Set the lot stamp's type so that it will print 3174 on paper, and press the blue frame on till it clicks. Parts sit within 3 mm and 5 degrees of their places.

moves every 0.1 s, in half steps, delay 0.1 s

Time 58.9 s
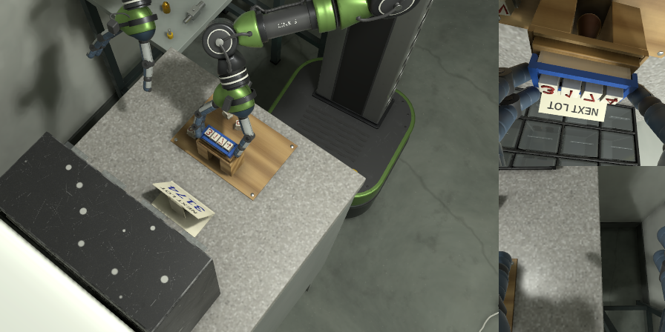C567 R428791434460578451418494557126t500425646i512574647m488574647e515748507 L482808396468584456585505447080t500550645i512451646m488454646e567735443

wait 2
Lt500499500i500502500
Lt500501500i500501500
Lt500502500i500498500m500498500
Lt500503500i500497500m500497500
Lt500504500i500496500m500495500
Lt500507500i500492500m500489500
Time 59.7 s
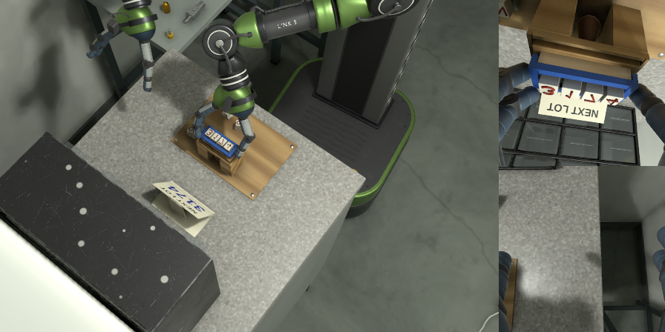C567 R428791434460578451418494557126t500425646i512574647m488574647e515748507 L482808396468584456584505447086t500553645i512448646m488452646e567735443

Lt500512500i500488500m500481499
Lm500486500
Lt500506500i500495500m500493500
hold
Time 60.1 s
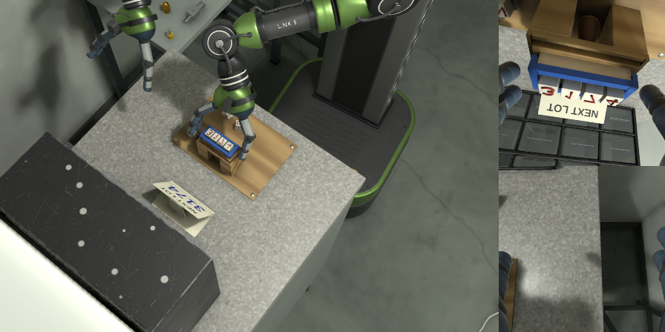C567 R428791434460578451418494557126t500425646i512574647m488574647e515748507 L482809396468584456584505447111t500564645i512437646m488435646e567735443

L503490500m500502500
L506474501
L515456504m500501500
L531442510
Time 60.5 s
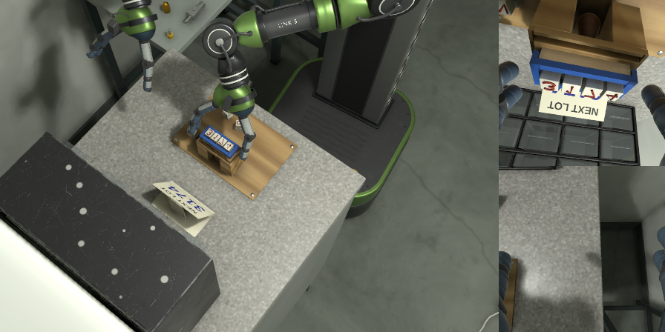C567 R428791434460578451418494557126t500425646i512574647m488574647e515748507 L482805396468584456584505447110t500564645i512437646m488437646e568736443

L556438517
L582440526
L600448530
L606458533
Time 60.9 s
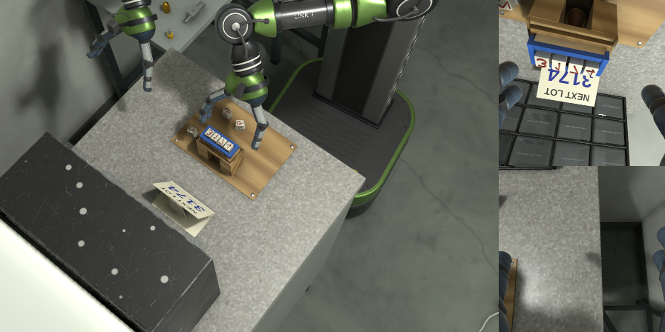C567 R428791434460578451418494557126t500425646i512574647m488574647e515748507 L492796400467584456584505447110t500564645i512437646m488437646e581742446

L601466532
L588474528
L565482520
L540490511
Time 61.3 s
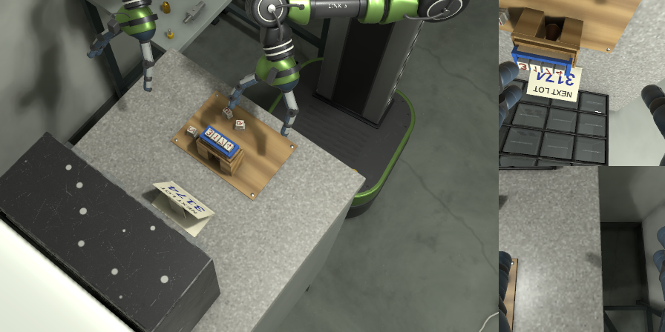C567 R428790434460578451418494557126t500425646i512574647m488574647e515748507 L507791404467584456584505447110t500564645i512437646m488437646e596747448

hold
hold
hold
hold
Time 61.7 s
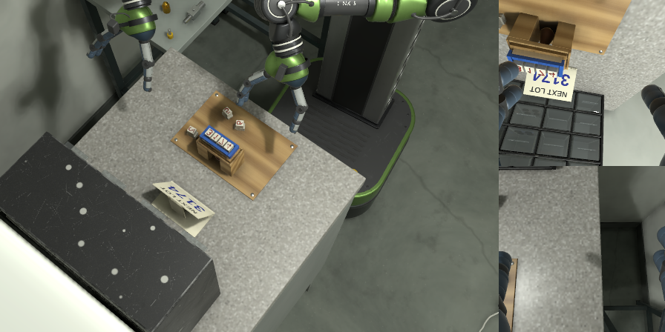C567 R428791434460578451418494557126t500425646i512574647m488574647e515748507 L509791404468584456584505447110t500564645i512437646m488437646e598747449

hold
hold
hold
hold
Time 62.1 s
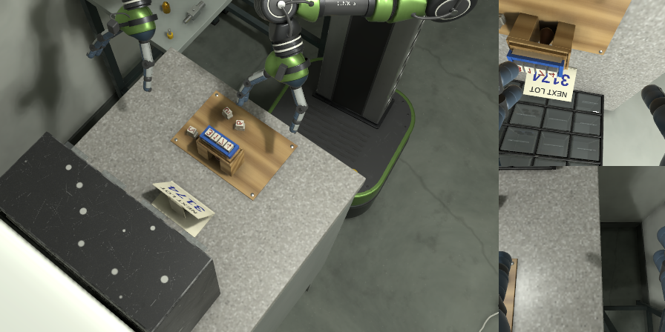C567 R428791434460578451418494557126t500425646i512574647m488574647e515748507 L509791404468584456584505447110t500564645i512437646m488437646e598747449

L503498500
hold
hold
hold
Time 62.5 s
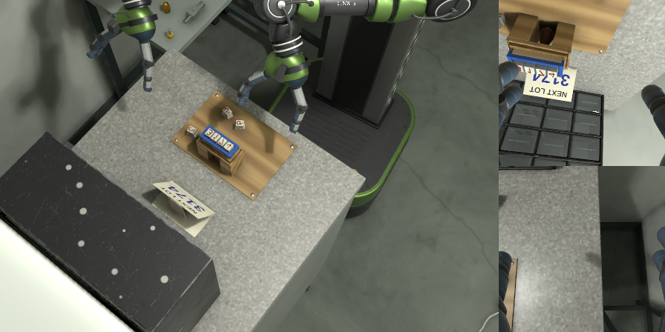C567 R428791434460578451418494557126t500425646i512574647m488574647e515748507 L509791404468584456584505447110t500564645i512437646m488437646e598747449

done
